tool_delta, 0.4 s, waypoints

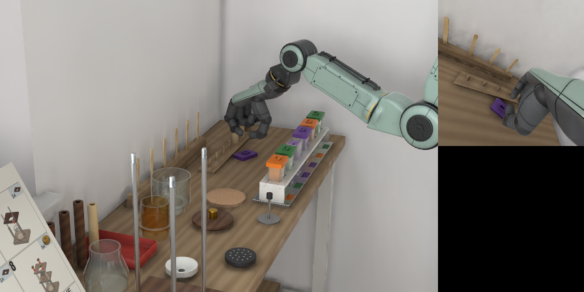R 77 630 1725, -2 100 1, -78 -2 62, 7, tips 22 38 129, 24 75 131, 8 52 89, -14 49 80. Base. Camera 681, 0 35 94, 100 -1 0

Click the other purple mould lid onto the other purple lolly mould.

R500498543500500505499t500499500i500500500m500500500r500500499 B500500500
